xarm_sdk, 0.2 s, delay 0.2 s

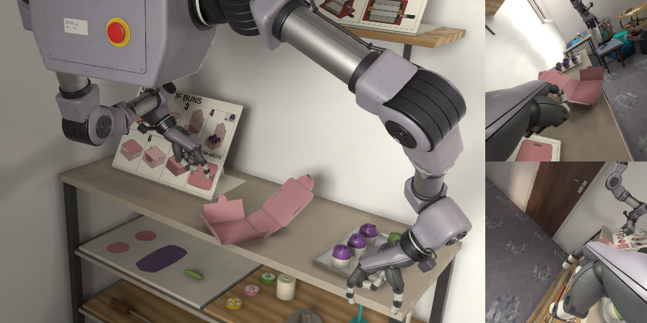R 143 -474 92, 0 0 -100, 0 100 0, 44, tips 15 6 124, 24 87 126, 5 44 74, -11 40 66, -27 38 60. L 461 141 116, -2 -12 -99, -16 98 -12, 0, tips 33 -78 95, 26 -110 121, 5 -40 63, -11 -38 58, -27 -36 55. Base. Camera -873 -655 764, 84 40 -36, 44 -90 4
right.set_servo_cartesian([142.9, -474.1, 92.0, 179.9, 0.2, 179.9])
right.set_gripper_position(391)
right.move_thumb(15.3, 6.0, 124.3)
right.move_index(24.1, 86.7, 125.6)
right.move_middle(5.0, 43.6, 74.3)
right.move_ring(-11.3, 40.1, 66.2)
right.move_little(-27.0, 37.6, 60.0)
left.set_servo_cartesian([461.1, 141.3, 115.6, -173.2, -2.4, -170.8])
left.set_gripper_position(0)
left.move_thumb(32.7, -77.8, 94.9)
left.move_index(26.5, -110.0, 121.1)
left.move_middle(5.0, -40.3, 63.5)
left.move_ring(-11.3, -37.9, 58.4)
left.move_little(-26.8, -36.1, 54.6)
base.move(0.0, 0.0, 0.0)

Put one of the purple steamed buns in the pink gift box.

right.set_servo_cartesian([142.9, -473.9, 92.1, 179.9, 0.1, 179.9])
right.set_gripper_position(394)
right.move_thumb(15.3, 5.6, 124.3)
right.move_index(24.1, 87.2, 125.6)
right.move_middle(5.0, 43.2, 74.3)
right.move_ring(-11.3, 40.8, 66.2)
right.move_little(-27.0, 38.3, 59.5)
left.set_servo_cartesian([461.0, 140.9, 115.6, -173.2, -2.4, -170.8])
left.move_thumb(33.0, -78.2, 95.7)
left.move_index(26.2, -110.2, 121.0)
left.move_middle(5.0, -40.3, 63.4)
left.move_ring(-11.1, -38.0, 58.3)
left.move_little(-26.6, -36.3, 55.0)
base.move(15.7, 6.6, 2.9)
